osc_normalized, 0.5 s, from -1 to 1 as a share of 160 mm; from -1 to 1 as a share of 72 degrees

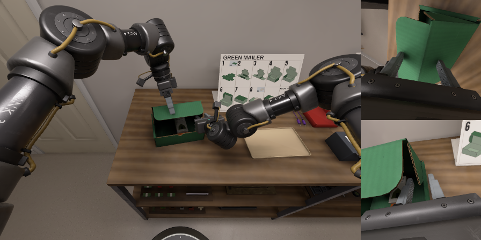R 602 -94 112, 85 20 -49, 23 -97 1, 34. L 591 39 185, -31 -23 -92, 93 13 -35, 75. Base. Head 0 49. Camera 128 0 627, 66 0 -75, 0 -100 0

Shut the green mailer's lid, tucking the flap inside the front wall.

[-0.150, -0.077, 0.091, -0.003, 0.064, 0.000, 0.38, 0.000, 0.000, 0.000, 0.000, 0.000, 0.000, -0.37, 0.000, 0.000, 0.000, 0.000, 0.000]
